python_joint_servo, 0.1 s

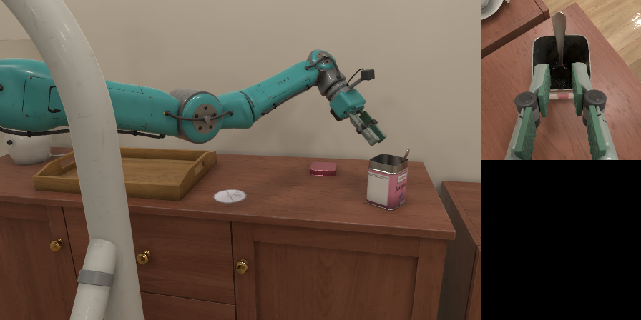R joints 36 67 38 -48 -96 -103, 869 -633 164, -39 -63 -67, -85 53 0, 21. Camera -130 -575 437, 91 26 -32, 26 -96 -4
arm.servo_j([0.636, 1.166, 0.658, -0.841, -1.681, -1.806])
arm.gripper.move(0.021)

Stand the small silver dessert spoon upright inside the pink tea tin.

arm.servo_j([0.613, 1.187, 0.687, -0.851, -1.732, -1.829])
arm.gripper.move(0.061)
